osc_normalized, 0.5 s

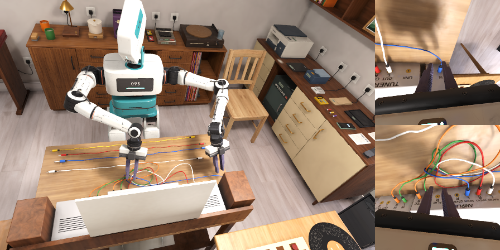R 590 -58 91, 41 -13 -90, 30 95 0, 25. L 610 425 93, 40 20 -89, -28 96 9, 25. Base. Camera 1222 -79 1151, -65 27 -71, 23 96 16

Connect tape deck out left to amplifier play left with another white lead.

[-0.183, -0.602, -0.016, 0.001, 0.008, -0.552, 0.69, -0.195, -0.146, -0.024, -0.029, -0.023, 0.530, 0.70, 0.000, 0.000, 0.000]
